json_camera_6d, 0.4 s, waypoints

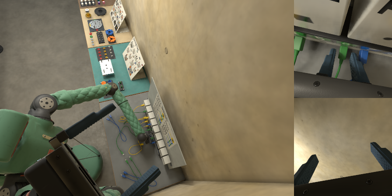R -26 69 247, 76 -54 36, 56 82 5, 110. L 38 396 1567, 39 28 88, 30 86 -40, 30. Base. Camera 2463, 10 -45 -89
{"right": {"position": [-0.026, 0.069, 0.247], "rotation": [0.325, -0.163, -0.932, 0.563, 0.825, 0.052], "gripper": 0.110}, "left": {"position": [0.038, 0.396, 1.567], "rotation": [0.872, -0.420, -0.251, 0.300, 0.864, -0.404], "gripper": 0.030}, "base": [0.000, 0.000, 0.000]}

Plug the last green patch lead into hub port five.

{"right": {"position": [-0.026, 0.069, 0.247], "rotation": [0.325, -0.163, -0.932, 0.564, 0.824, 0.052], "gripper": 0.110}, "left": {"position": [0.033, 0.391, 1.554], "rotation": [0.873, -0.419, -0.251, 0.299, 0.864, -0.404], "gripper": 0.031}, "base": [0.000, 0.000, 0.000]}
